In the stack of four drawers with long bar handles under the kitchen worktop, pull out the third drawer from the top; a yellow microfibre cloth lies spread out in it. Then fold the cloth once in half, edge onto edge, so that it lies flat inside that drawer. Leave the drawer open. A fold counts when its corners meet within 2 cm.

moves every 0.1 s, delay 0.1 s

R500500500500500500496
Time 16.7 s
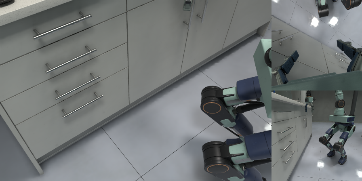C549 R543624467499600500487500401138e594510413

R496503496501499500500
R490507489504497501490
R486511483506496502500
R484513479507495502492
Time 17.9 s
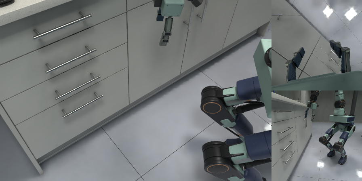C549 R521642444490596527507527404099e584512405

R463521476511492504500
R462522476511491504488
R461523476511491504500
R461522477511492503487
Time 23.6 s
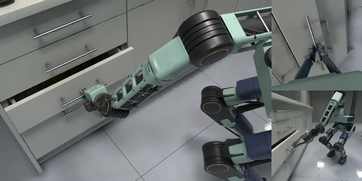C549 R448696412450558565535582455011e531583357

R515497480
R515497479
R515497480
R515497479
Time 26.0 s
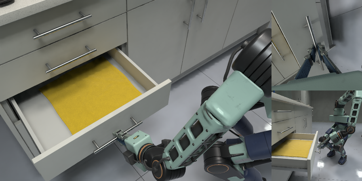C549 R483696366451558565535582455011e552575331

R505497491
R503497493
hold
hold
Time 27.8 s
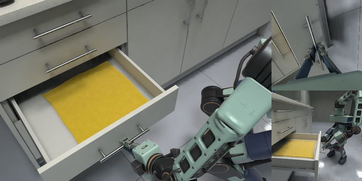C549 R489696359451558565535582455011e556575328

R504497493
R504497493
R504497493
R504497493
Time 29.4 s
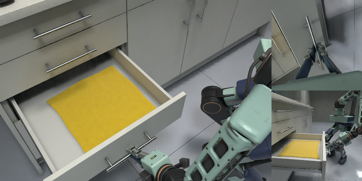C549 R495696351451558565535582455011e559575325

R504497493
R505497493
R505497493
R505497493
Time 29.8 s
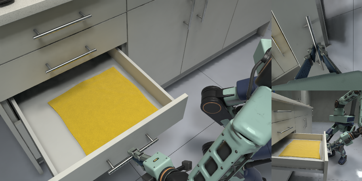C549 R496696349451558565535582455011e560575324

R504497494
R504496494
R505496493
R505496493
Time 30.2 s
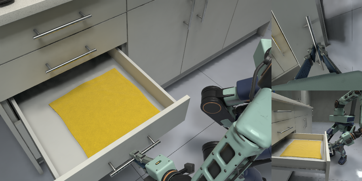C549 R498696347451558565535582455011e561575323

R505496493
R504496494
R504496494
R504496494
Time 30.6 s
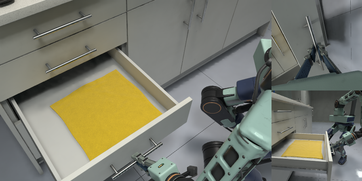C549 R500696345451558565535582454011e562575323

R504496494
R505496493
R505496493
R505496493
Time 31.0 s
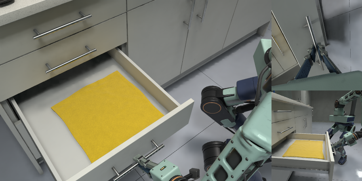C549 R501696343451558565535582454011e563575322

R504496493
R504496493
R504496493
R504496493
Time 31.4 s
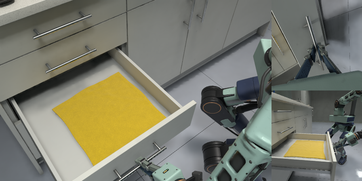C549 R502696341451558565535582454011e564575321

R504496493
R504496493
R503496493
R503496493
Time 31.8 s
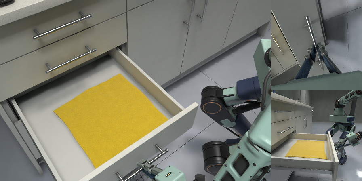C549 R504696339451558565536582454011e565576321

R504496493
R504496493
R504496493
R504496494
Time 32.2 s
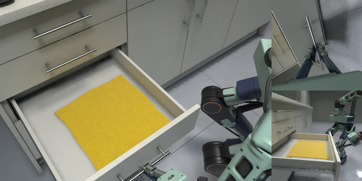C549 R505696337451558565536582454011e565576320

hold
R501496497
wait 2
R500499500500500500500
hold
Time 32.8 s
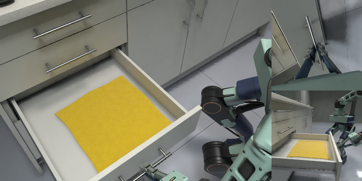C549 R506696336451558565536582454011e566576320

hold
hold
R500499500500500500524
hold
hold
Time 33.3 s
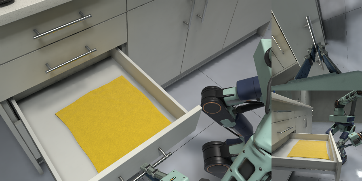C549 R506696336451558565535582454011e566576320

hold
hold
hold
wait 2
R504497495
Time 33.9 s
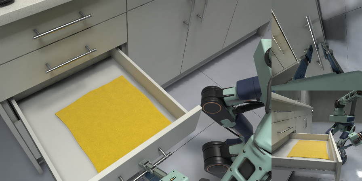C549 R506695336451558565535582454035e566576320

R508494490500500501500
R509490487
R509488487500499500500
R508483486499495497500
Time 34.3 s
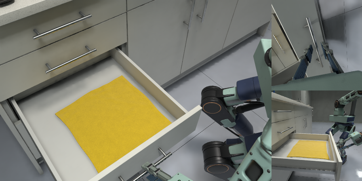C549 R509693332450557565535582454035e568575319

R507479487499491493510
R503475492499489491500
R500472496499488491500
R497470499499488491500
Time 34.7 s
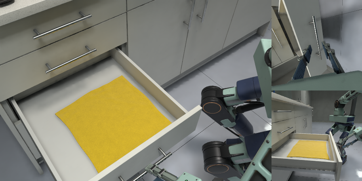C549 R512684327448563558547578458045e571563322

R494468501499488491500
R490468504499488491500
R489471505499488491500
R486474508499489491500
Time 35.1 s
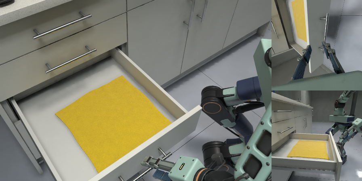C549 R509670328447571547564570467045e571546333

R484476510499489491500
R482480511499488491500
R480481512499488492500
R480483513499488492500
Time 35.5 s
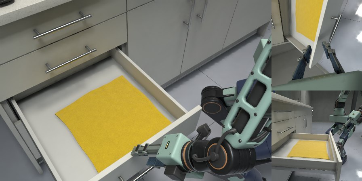C549 R503660332450579536578559479045e569534346

R479484513499488491500
R478487514499488491500
R477490514498488491500
R477493515499488491500
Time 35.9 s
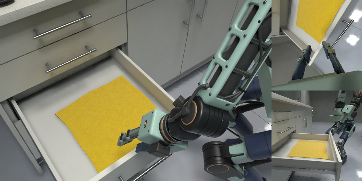C549 R493653338455585526587548493045e566528360

R475494517499488491500
R475496517498488491500
R475498518499488491500
R475500518499487491500
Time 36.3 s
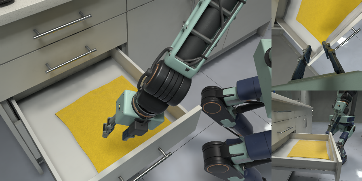C549 R483650345463591517593536508045e559527373

R475502517498487492500
R474502518498488492500
R474503517499488491500
R474504519499488491500
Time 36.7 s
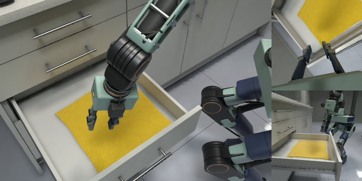C549 R472650353473596509594524525045e550533385

R475505519499488492500
R477505518499487492500
R477506517499487491500
R476506517498488492500
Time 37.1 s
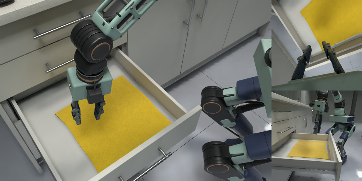C549 R461652362485599504590512542045e539544395

R477506516498488492500
R480505516499489493500
R483505513499491494500
R486504510500495497500
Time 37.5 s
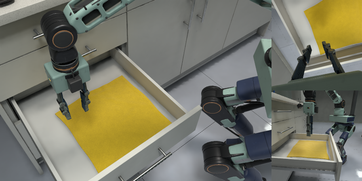C549 R451654369498600499582502557045e530559398

R490504507
R495502503
R498500501
hold
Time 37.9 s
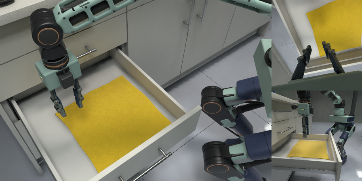C549 R446656372501600499579500561045e527567397

R500500500500500500500
hold
R500501500500500500495
R500508499
R501517499
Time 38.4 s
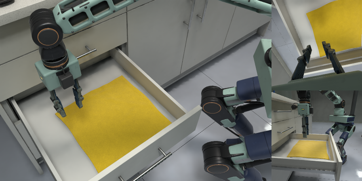C549 R446656372501600499579500561043e527567397

R503524498
R504528499500499500500
R503532499
R502533499
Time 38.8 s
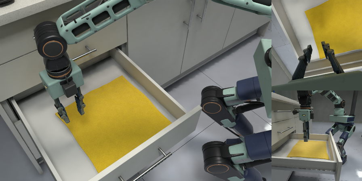C549 R447665372501600499579499561040e526570397

R503533499
R502532500
R502531499501499501500
R502529499
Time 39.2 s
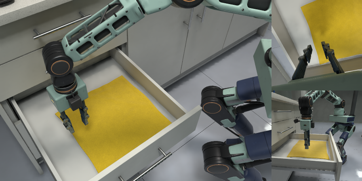C549 R448680371501600499579499561040e524577397

R502526499
R500521500
R500512500
hold
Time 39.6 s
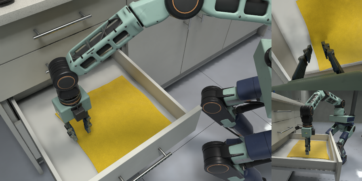C549 R449690371501600500578499562040e523583396

hold
hold
R500500500
R500502500
R501504500
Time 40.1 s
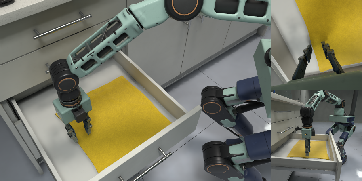C549 R449692371501600500578499562040e523584396

R501506500
R501506501
R501506500
R501504500
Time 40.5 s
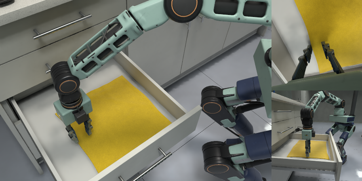C549 R449694371501600500578499562040e523585396

R501504500
R501504500
R500504500
R500503499
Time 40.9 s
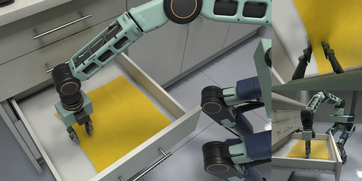C549 R449696371501600500578499562040e523586395

R500503499
R500504500
R500504500
R500503500
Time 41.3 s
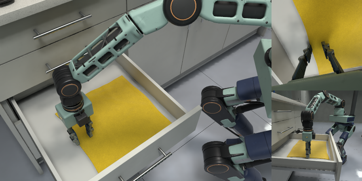C549 R449697371501600500578499562040e523587395

R500500500
hold
hold
hold
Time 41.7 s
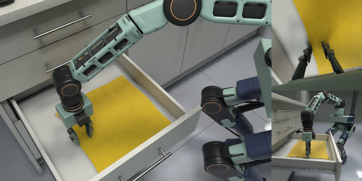C549 R449697371501600500578499562040e523587395

hold
hold
R500501500
R500502500
R500503500
hold
R500503500500500500496
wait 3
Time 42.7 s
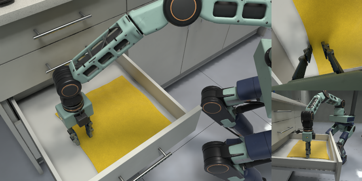C549 R449698371500600500578500562036e523587395

R500504500500500500496
hold
hold
hold
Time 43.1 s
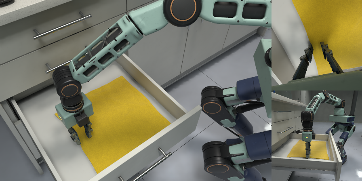C549 R449698371500600500578500562032e523588395

R501503500500500500496
hold
hold
R500504500
hold
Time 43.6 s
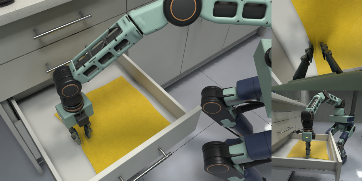C549 R449698371500600500579500562028e523587395

hold
hold
hold
R500503500
hold
hold
hold
R500504500
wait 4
R501503500
hold
R500504500
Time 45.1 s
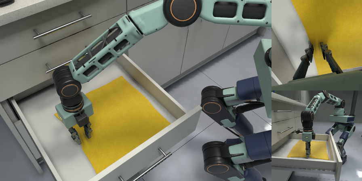C549 R449698371500600500578500562028e523587395

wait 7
R500503500
hold
hold
R500504500
hold
hold
hold
hold
R501503500
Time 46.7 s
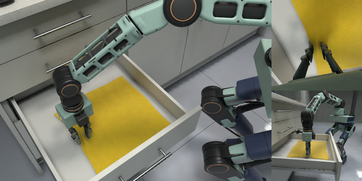C549 R449698371501600500578499562028e523588395

hold
R500504500
hold
hold
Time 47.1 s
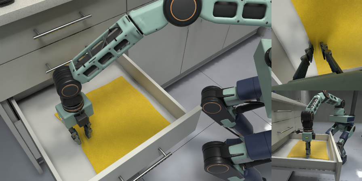C549 R449698371500600500579500562028e523587395

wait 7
R500503500
hold
hold
R500504500500500500496
hold
hold
R501503500
hold
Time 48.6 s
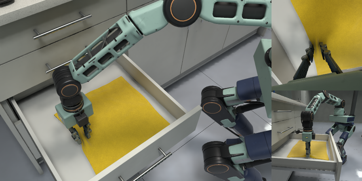C549 R449698371500600500579499562024e523588395

R501504500
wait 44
R501504500500500500496
hold
hold
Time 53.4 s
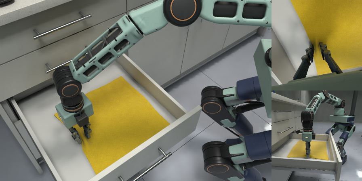C549 R449698371500600500579500562021e523587395

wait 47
R500503499499499499496
hold
R501504500500500500500
R501504500
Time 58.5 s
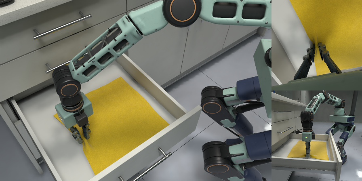C549 R449698371501600500578500563016e523588395

hold
hold
hold
hold
hold
hold
hold
hold
hold
hold
hold
hold
hold
hold
hold
hold
hold
hold
hold
hold
hold
R501505500
R501504500
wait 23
R501504500500500500496
hold
